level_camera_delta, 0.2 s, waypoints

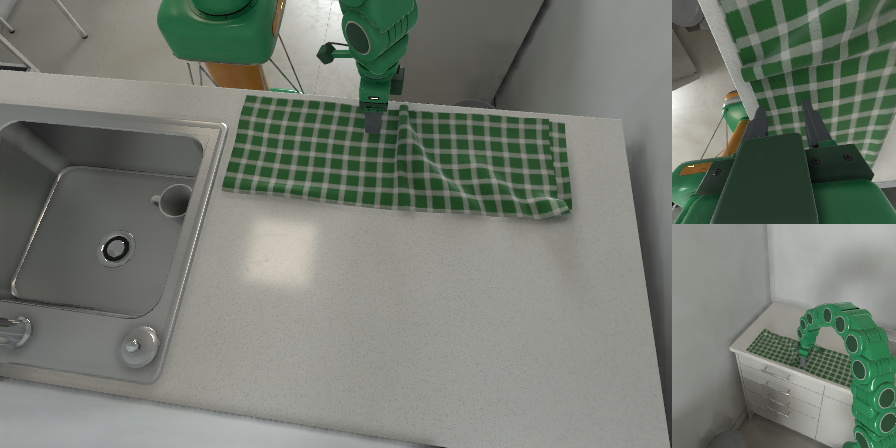R 46 618 460, 1 100 0, -13 0 -99, 50. Camera 1564, -4 93 35, 100 5 0

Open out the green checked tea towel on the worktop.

R500522502500500500500
